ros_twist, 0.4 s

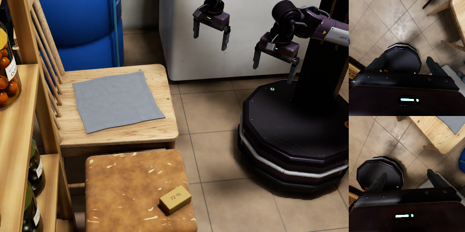R 297 -329 667, 0 0 -100, 0 -100 0, 110. L 372 -46 712, 0 0 -100, 0 -100 0, 110. Camera 1468 342 1586, -59 -41 -70, -60 80 3

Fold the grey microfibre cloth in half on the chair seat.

right_twist: {linear: {x: 0.021, y: -0.054, z: 0.000}, angular: {x: -0.02, y: -0.09, z: -0.13}}
right_gripper: {position: 0.083}
left_twist: {linear: {x: 0.000, y: 0.000, z: 0.001}, angular: {x: 0.00, y: 0.00, z: 0.00}}
left_gripper: {position: 0.110}
